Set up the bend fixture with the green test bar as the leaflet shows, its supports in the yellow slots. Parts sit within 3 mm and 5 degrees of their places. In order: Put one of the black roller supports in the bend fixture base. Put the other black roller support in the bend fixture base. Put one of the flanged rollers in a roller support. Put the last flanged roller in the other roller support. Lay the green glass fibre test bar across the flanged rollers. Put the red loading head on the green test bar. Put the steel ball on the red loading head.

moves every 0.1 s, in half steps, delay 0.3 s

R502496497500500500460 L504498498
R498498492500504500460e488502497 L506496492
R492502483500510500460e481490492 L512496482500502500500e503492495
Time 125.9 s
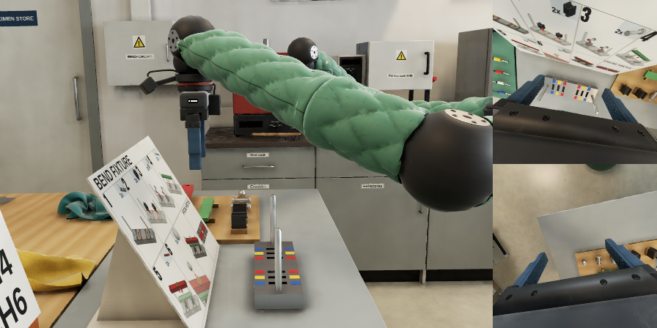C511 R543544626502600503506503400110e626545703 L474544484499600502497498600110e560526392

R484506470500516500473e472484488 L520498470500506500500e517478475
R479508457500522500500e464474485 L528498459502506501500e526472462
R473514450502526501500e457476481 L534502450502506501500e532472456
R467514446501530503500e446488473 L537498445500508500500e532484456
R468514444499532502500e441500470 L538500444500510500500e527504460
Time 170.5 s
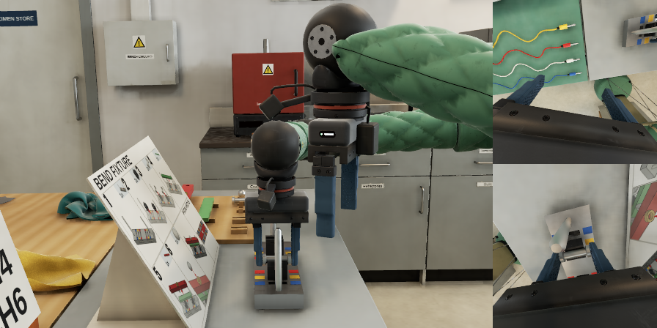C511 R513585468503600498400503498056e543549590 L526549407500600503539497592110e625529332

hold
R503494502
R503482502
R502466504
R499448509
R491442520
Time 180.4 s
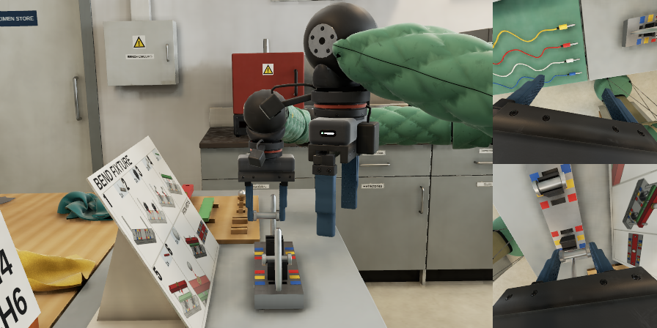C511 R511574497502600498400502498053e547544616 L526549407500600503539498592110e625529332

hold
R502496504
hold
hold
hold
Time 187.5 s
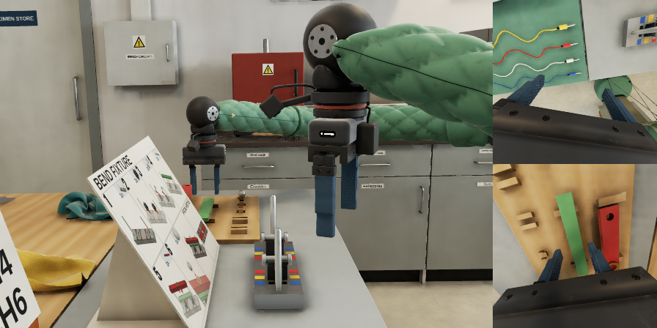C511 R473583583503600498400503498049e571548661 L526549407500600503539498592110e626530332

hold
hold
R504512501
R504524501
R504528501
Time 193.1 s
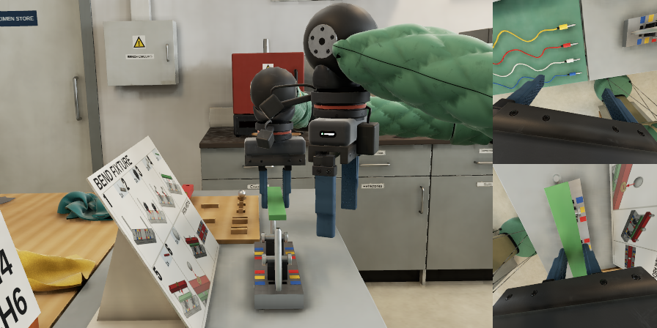C511 R513563482504600498400504498029e545532604 L526549407500600503539497592110e625530332

R503532502
R503534502
R502532501
R503530499
R503528499
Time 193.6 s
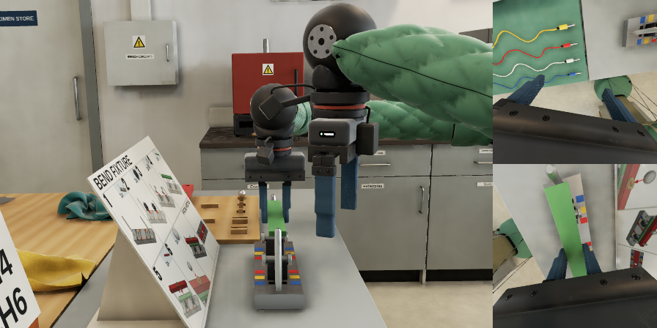C511 R513572483504600498400504498029e545537605 L526549407500600503539497592110e625530332

R503520502
R502512504
hold
R502498501
hold
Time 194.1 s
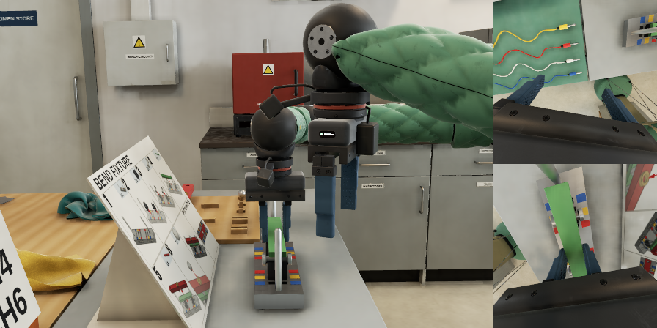C511 R513580482504600498400504498029e545541605 L526549407500600503539497592110e625530332

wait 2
R503498502
hold
R503500502
R503500502
R503502502
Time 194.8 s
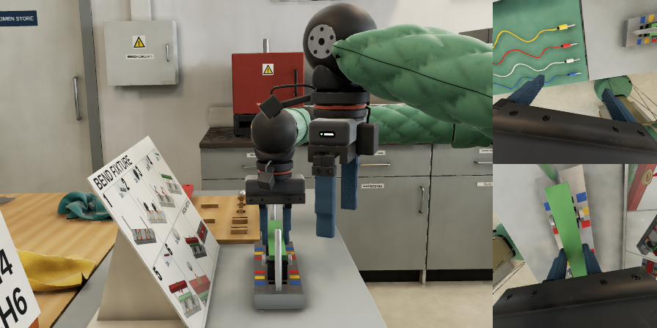C511 R514581482504600498400504498029e545542605 L526549407500600503539497592110e625530332

R502502504
R501502503
R502500501
R503500502
R503502502
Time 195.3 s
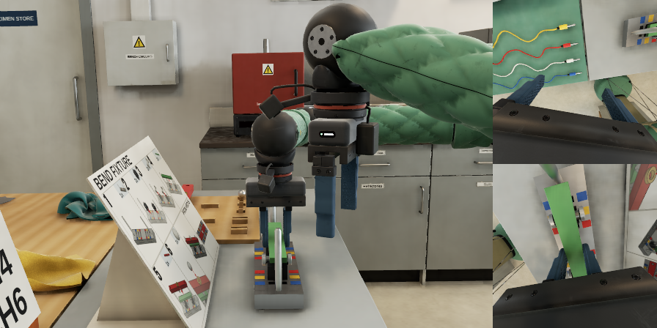C511 R514583483504600498400504498029e545542605 L526549407500600503539497592110e625530332

hold
R502496501
hold
hold
hold
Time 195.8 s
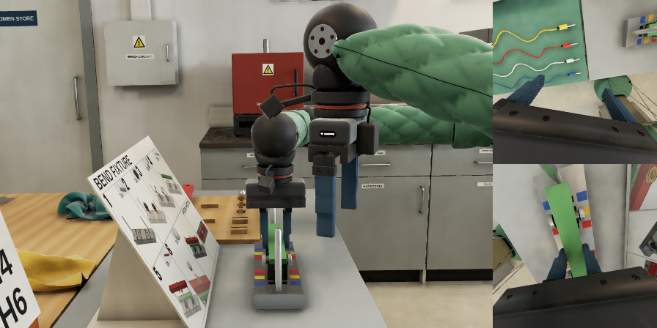C511 R514583483504600498400504498029e545543605 L526549407500600503539498592110e625530332

hold
hold
R503496502500500500524
hold
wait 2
R502498501
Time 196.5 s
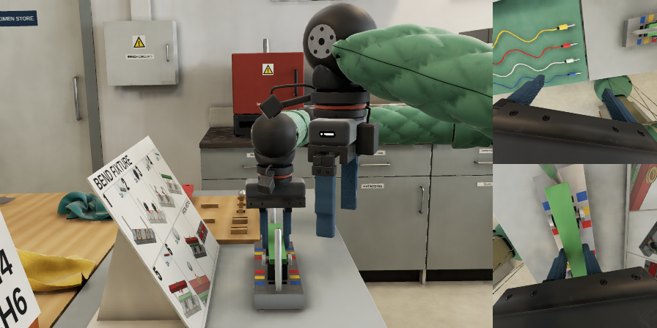C511 R514583483504600498400504498029e545543605 L526549407500600503539497592110e625530332

hold
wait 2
R501482503
R501466503
R497450508
R490444518
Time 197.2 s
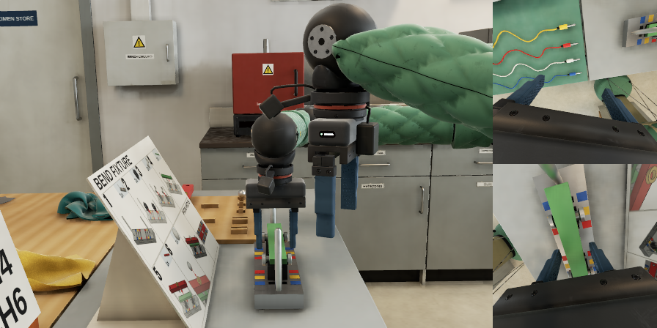C511 R514583483504600498400504498053e545543605 L526549407500600503539497592110e625530332

R471452536
R454472551
R444486561
R446494562
R448496566
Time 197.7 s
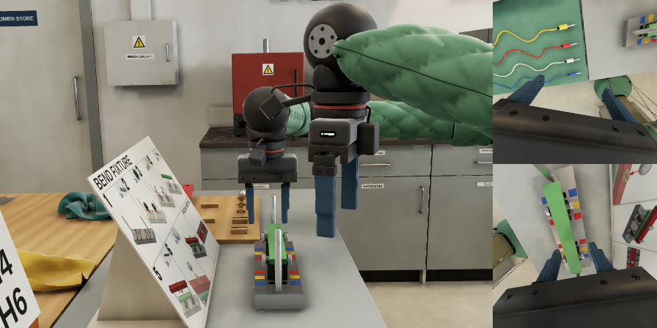C511 R509571488504600498400504498053e545537607 L526549407500600503539497592110e625530332

R456494569
R467494577
R479496580
R486496585
R490498583
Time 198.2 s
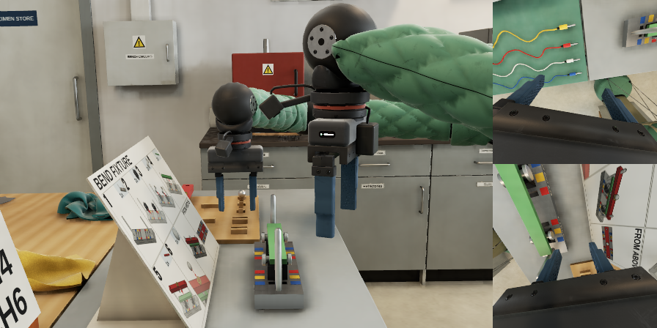C511 R494570506504600498400504498053e548536618 L526549407500600503539497592110e625530332

R490498583
R486498585
R481498581
R474498577
R470498576
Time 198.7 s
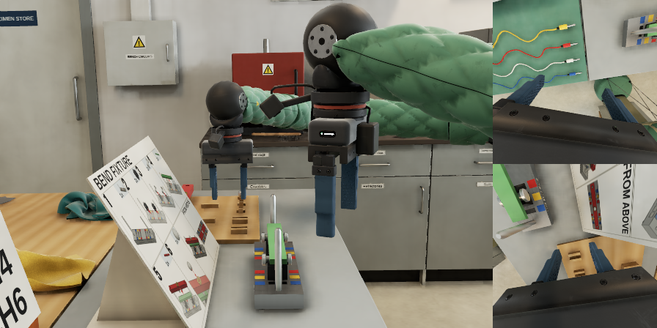C511 R490570529504600498400504498053e554537634 L526549407500600503539497592110e625530332

R467500574
R463500576
R463500576
R464500577
R464500577
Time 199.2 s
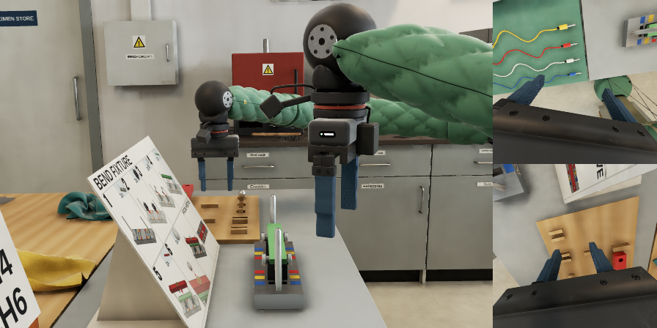C511 R481570550504600498400504498053e560538646 L526549407500600503539497592110e625530332

R464500577
R466500576
R464500575
R464500575
R464500575e500498500
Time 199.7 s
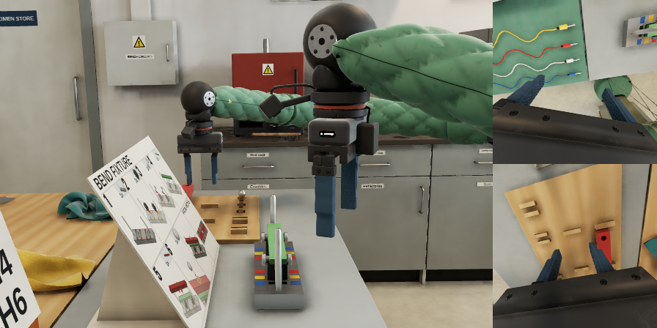C511 R471571570504600498400504498053e565538653 L526549407500600503539498592110e625530332

R465500573e498496496 Le487504505
R465502573
R467510570
R476524554
R488542535
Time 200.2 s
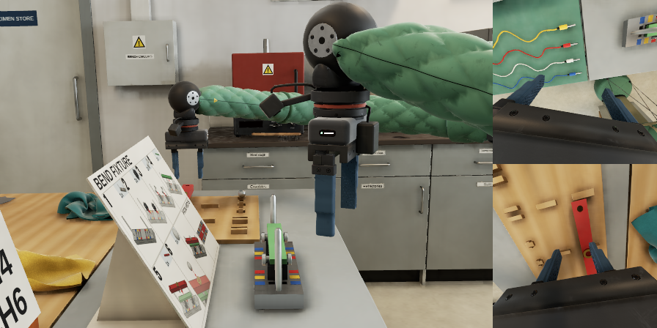C511 R460572591504600498400504498053e567537656 L526549407500600503539498592110e626529332

R495542518
R498530506
R502514501
hold
hold
